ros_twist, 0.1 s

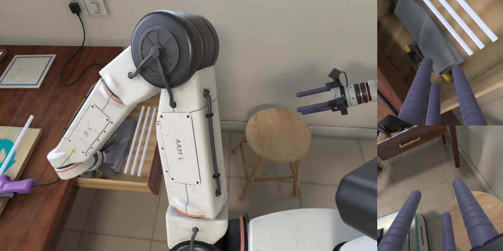R 562 -56 762, 7 86 -51, 90 17 41, 59. L 325 589 727, 42 12 -90, -46 -83 -33, 38. Camera -5 210 1460, 55 13 -83, 12 -99 -8

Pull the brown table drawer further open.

right_twist: {linear: {x: 0.000, y: 0.000, z: 0.000}, angular: {x: 0.00, y: 0.00, z: 0.00}}
right_gripper: {position: 0.059}
left_twist: {linear: {x: 0.004, y: 0.004, z: 0.006}, angular: {x: 0.00, y: 0.00, z: 0.00}}
left_gripper: {position: 0.038}
